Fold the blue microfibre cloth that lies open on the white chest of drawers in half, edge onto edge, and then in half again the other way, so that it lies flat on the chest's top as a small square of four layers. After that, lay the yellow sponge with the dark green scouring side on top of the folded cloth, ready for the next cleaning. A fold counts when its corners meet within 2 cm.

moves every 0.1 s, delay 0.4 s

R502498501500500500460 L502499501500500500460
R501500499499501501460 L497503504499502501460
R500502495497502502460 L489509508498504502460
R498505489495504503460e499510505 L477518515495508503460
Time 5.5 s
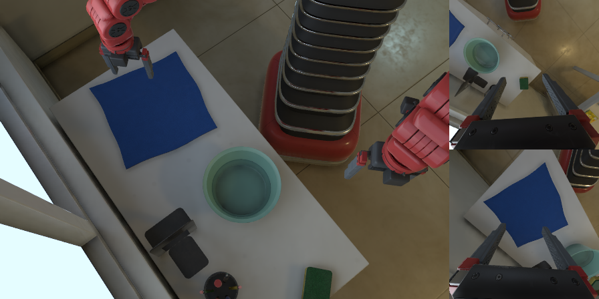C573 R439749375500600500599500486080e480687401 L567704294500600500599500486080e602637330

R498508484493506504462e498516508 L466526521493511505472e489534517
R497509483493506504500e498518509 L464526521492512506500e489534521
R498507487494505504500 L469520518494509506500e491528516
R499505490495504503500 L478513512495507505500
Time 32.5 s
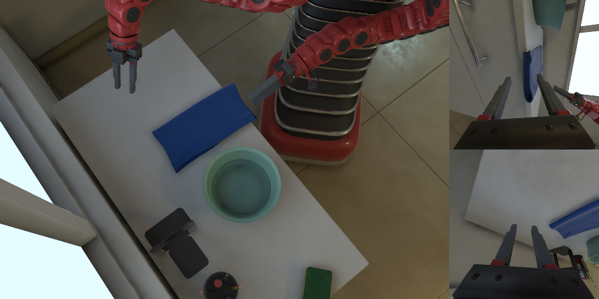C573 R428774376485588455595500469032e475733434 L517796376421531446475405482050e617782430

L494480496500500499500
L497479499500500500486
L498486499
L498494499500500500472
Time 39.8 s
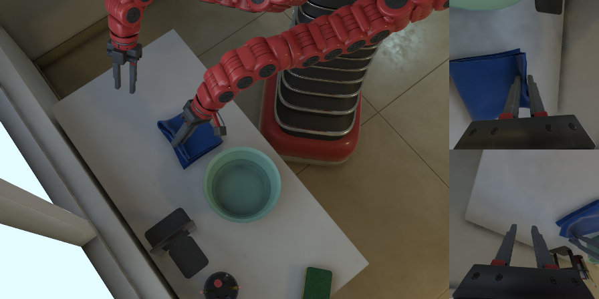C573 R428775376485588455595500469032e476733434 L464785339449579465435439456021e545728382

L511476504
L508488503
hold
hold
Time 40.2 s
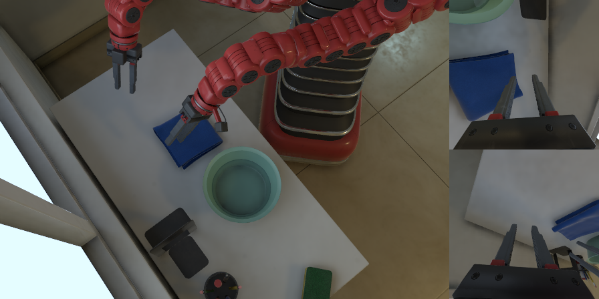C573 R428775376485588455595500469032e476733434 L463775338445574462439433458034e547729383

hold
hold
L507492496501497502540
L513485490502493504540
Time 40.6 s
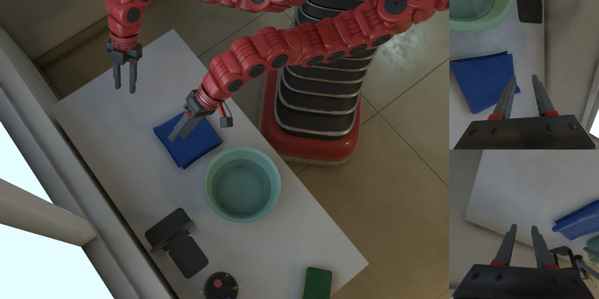C573 R428775376485588455595500469032e476733434 L465770339445574462439433458034e549731384

L523474480504488507540
L530467472505484509539
L537467464506481510500
L542472460507479511500
L540478461507478512500
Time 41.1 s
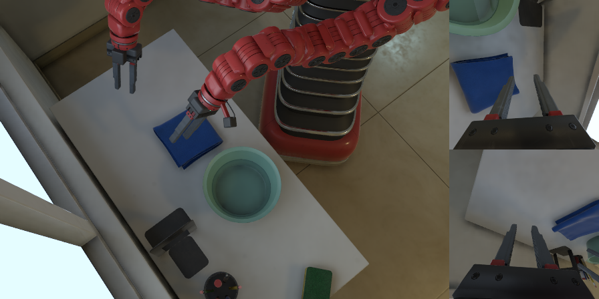C573 R428775376485588455595500469032e476733434 L468768337445573460443432454048e550731384

L538485465508478512500
L535489466507478512500
L535493467507478512500
L537496466507478511500
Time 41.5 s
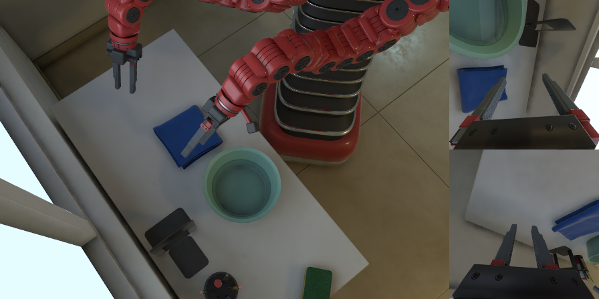C573 R428775376485588455595500469032e476733434 L479758326445570454462430440080e555732380

L538496465507478512500
L539497464508478512500
L539498464508478512500
L539498464507478512500
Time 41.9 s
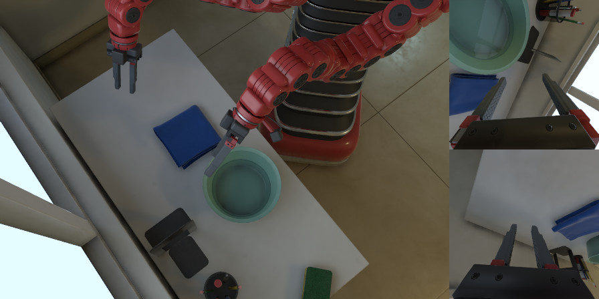C573 R428775376485588455595500469032e476733434 L490755314448567447487432427080e560734376

L539499465507478512500
L539499465507478512500
L540499465507478512500
L539500466507478511500
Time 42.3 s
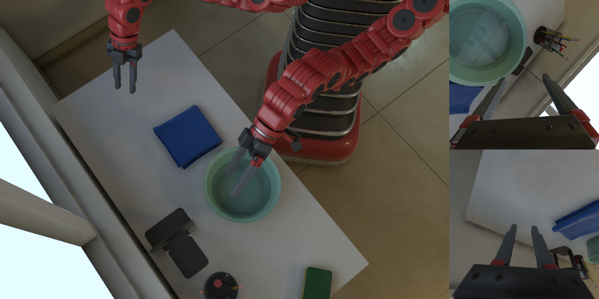C573 R428775376485588455595500469032e476733434 L502755302453565441515439422080e566736371

L539502466507478511500
L539505467507478512500
L538508467507479512500
L539512466507479512500
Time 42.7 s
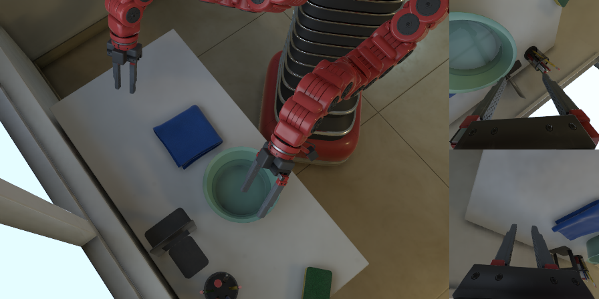C573 R428775376485588455595500469032e476733434 L514755290460565435541450424080e571737365

L541516464507479512500
L542521463507478512500
L541524464507478512500
L541527465507478512500
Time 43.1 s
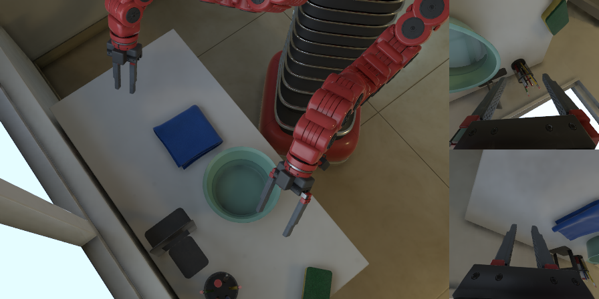C573 R428775376485588455595500469032e476733434 L526757279468565432565463434080e575737360

L540530465507479512500
L539530465507479512500
L538530467507480512500
L533527473506483510500
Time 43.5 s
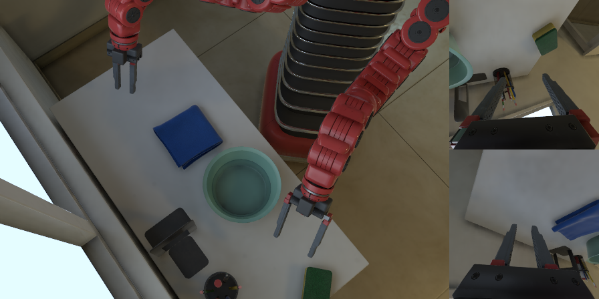C573 R428775376485588455595500469032e476733434 L539764267476568430583477449080e581738353

L527521479504486508500
L517511488502491505500
hold
hold
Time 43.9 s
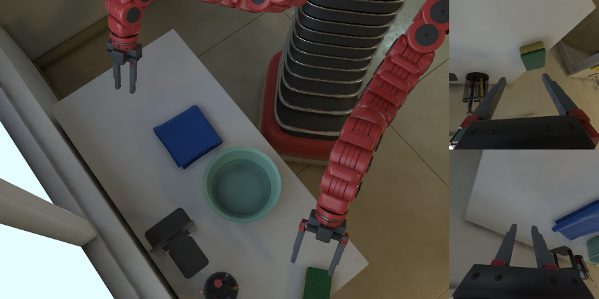C573 R428775376485588455595500469032e476733434 L551775255484571432595492469080e586739345

hold
hold
L502507499500500502500
L503515498499500503500
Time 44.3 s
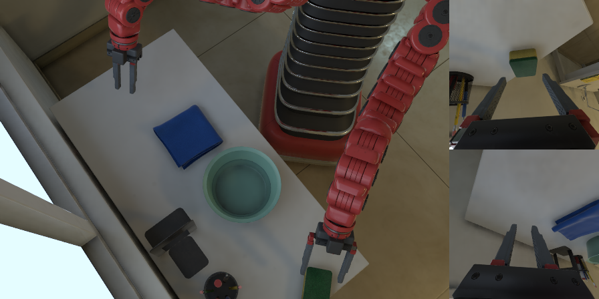C573 R428775376485588455595500469032e476733434 L556779251487572432598498479080e589738341

L504524495
L502527493
L500526491
L499523491
L500516494
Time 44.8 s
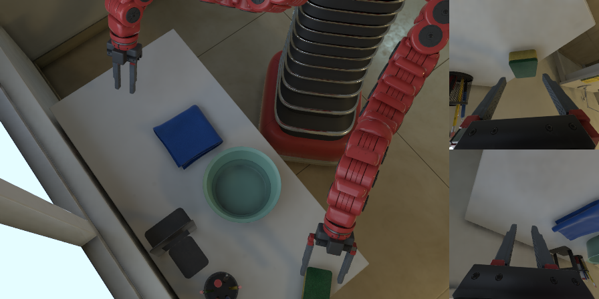C573 R428775376485588455595500469032e476733434 L556781250486572432598500479080e590739340

hold
hold
L501499501500500500497
hold
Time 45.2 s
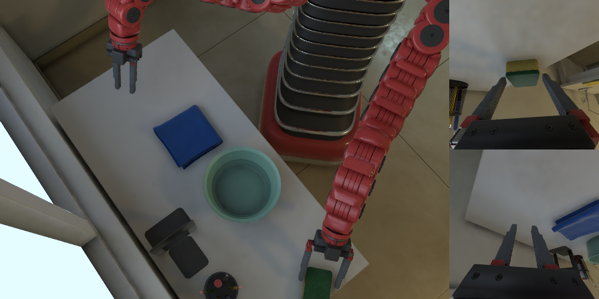C573 R428775376485588455595500469032e476733434 L556790247485571432598501479080e590740338

hold
hold
L501498501500500500497
hold
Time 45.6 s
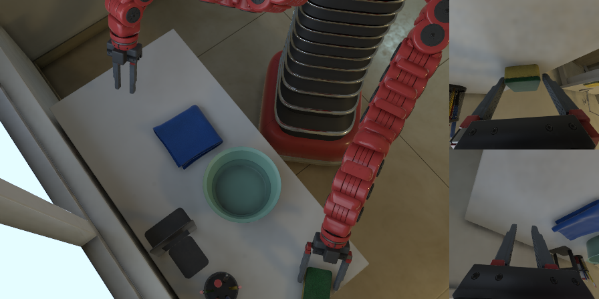C573 R428775376485588455595500469032e476733434 L556793246485571432598501479080e590740338

L501498501500500500497
hold
L501498500500500501497
hold
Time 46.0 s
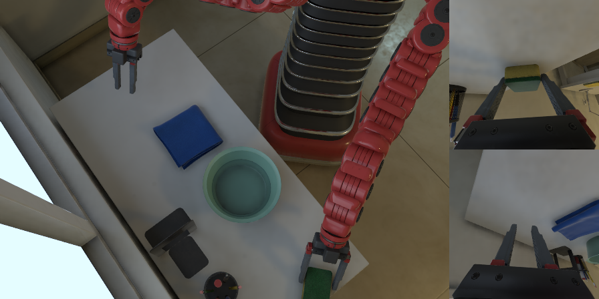C573 R428775376485588455595500469032e476733434 L556792246485572432598500479074e590740338

L501499500500500500497
L501499501
L501499501500500500497
hold
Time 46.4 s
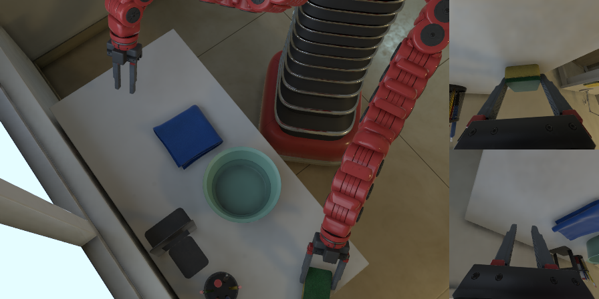C573 R428775376485588455595500469032e476733434 L556792246485572432598501479068e590740337

L501498501500500500497
hold
L501498501500500500497
hold
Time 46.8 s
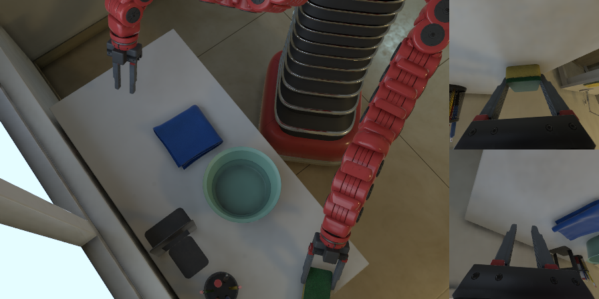C573 R428775376485588455595500469032e476733434 L556793246485572432598501479062e590739337

L501499501500500500497
hold
L501499501499500500497
hold
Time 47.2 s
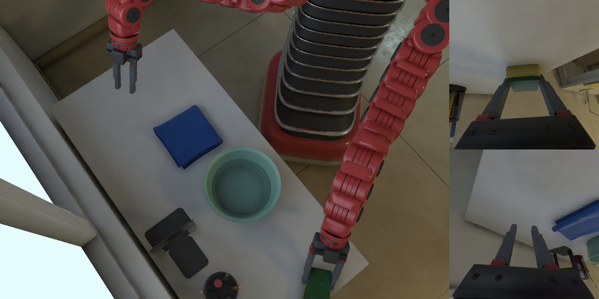C573 R428775376485588455595500469032e476733434 L556792246485572432598501479057e590739337

L501499501500500500497
hold
hold
hold
